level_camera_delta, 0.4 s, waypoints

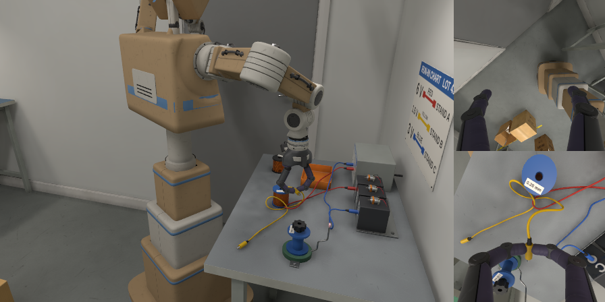R 203 500 853, 2 100 -5, 95 0 32, 5, tips 0 -11 129, 0 10 129. L -155 281 1722, 0 100 0, 61 0 -80, 126, tips 0 75 146, 0 -74 147. Base. Camera 604, 0 39 92, 100 1 0

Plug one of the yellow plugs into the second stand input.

R602512542500437500495t500514491i500479486 L500500500500500500500 B500500500
